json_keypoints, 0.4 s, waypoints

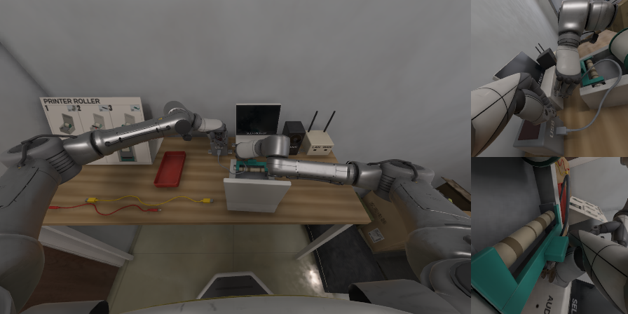R 650 -71 895, 68 -4 -74, 1 100 -4, 2, tips 16 38 134, 17 63 136, 7 48 67, -11 47 61. L 657 30 955, 6 -20 -98, -30 93 -21, 0, tips 18 -46 134, 18 -55 136, 7 -48 68, -11 -47 60. Base. Head -3 48. Camera 133 -4 1451, 67 -3 -75, -5 -100 0
{"right": {"points": [569.1, -65.8, 983.4, 650.2, -81.4, 895.6, 650.4, -59.6, 894.7], "thumb": [16.4, 37.6, 133.9], "index": [17.0, 63.1, 135.6], "middle": [6.9, 48.4, 67.2], "ring": [-11.1, 46.9, 60.5]}, "left": {"points": [649.6, 53.5, 1072.8, 654.2, 39.3, 953.3, 660.2, 20.7, 957.4], "thumb": [17.8, -45.8, 134.0], "index": [17.9, -55.5, 135.5], "middle": [6.6, -48.2, 67.9], "ring": [-10.9, -47.0, 60.3]}, "base": [0.0, 0.0, 0.000], "head": [-0.052, 0.838]}

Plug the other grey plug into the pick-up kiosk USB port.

{"right": {"points": [574.5, -66.9, 982.1, 655.8, -81.8, 894.6, 656.1, -61.8, 893.7], "thumb": [19.4, 67.7, 120.9], "index": [23.1, 33.6, 121.5], "middle": [6.9, 48.5, 67.2], "ring": [-11.1, 47.0, 60.5]}, "left": {"points": [650.2, 53.4, 1072.4, 654.7, 39.3, 952.9, 660.7, 20.7, 957.0], "thumb": [20.8, -73.0, 121.0], "index": [23.9, -27.7, 121.6], "middle": [6.6, -47.4, 68.4], "ring": [-10.9, -47.1, 60.3]}}
